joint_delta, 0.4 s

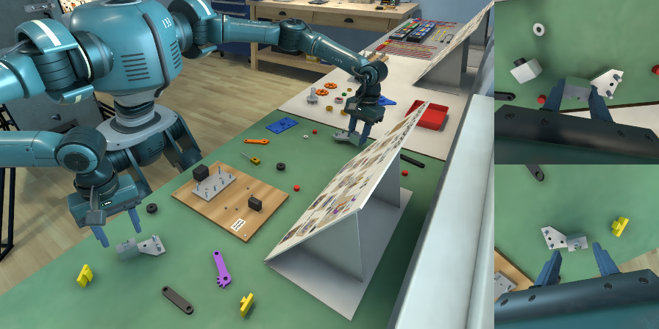R joints 89 77 -99 125 -97 81 67, 352 -321 893, 0 -1 -100, -32 -95 0, 54. L joints 83 42 -97 53 -88 78 -99, 585 387 856, 0 1 -100, -94 34 0, 39. Torso joints 380. Base. Camera 796 -446 1352, -50 61 -61, 79 62 -2

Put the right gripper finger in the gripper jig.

R499500500500499499500500 L561509504627499556640487
